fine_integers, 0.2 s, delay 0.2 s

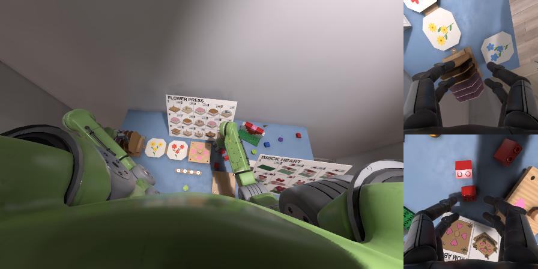R 397 -91 829, 0 0 -100, -43 90 0, 47, tips 18 -32 146, 18 31 147, -18 31 146, -18 -32 146. L 291 474 991, -1 0 -100, -89 45 0, 58, tips 19 37 146, 18 -37 147, -18 -37 147, -18 37 146. Base. Camera 92 8 1666, 41 4 -91, 11 -99 0
39741,-9135,82938,6932,-30627,-12,4700,1831,-3185,14638,1842,3115,14660,-1842,3135,14606,-1842,-3166,14629,29094,47385,99104,16461,-26677,-12,5768,1864,3668,14625,1842,-3701,14686,-1842,-3726,14691,-1842,3652,14602,0,0,0

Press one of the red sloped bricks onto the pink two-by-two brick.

39879,-9399,80138,8264,-30356,2,4690,1832,-3122,14673,1842,3141,14675,-1842,3071,14636,-1842,-3095,14660,29092,47371,99107,16462,-26682,-16,5747,1864,3671,14622,1842,-3692,14692,-1842,-3717,14697,-1842,3681,14606,8,-6,-1
